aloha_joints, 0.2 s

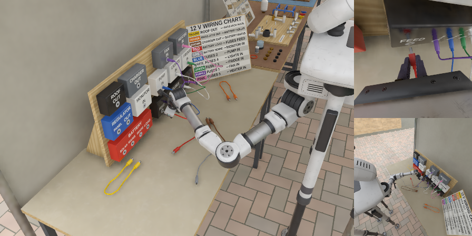R joints -61 66 75 102 108 72 140, 837 26 65, 45 -37 -81, 1 -91 42, 16. Torso joints 656. Base. Camera 145 1166 1051, 39 -69 -61, -88 -46 -4
[-1.068, 1.146, 1.313, 1.774, 1.894, 1.260, 2.441, 0.14, 0.656, 0.000, 0.000, 0.000]

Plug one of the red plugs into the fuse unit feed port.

[-1.066, 1.146, 1.313, 1.772, 1.893, 1.260, 2.441, 0.00, 0.656, 0.000, 0.000, 0.000]
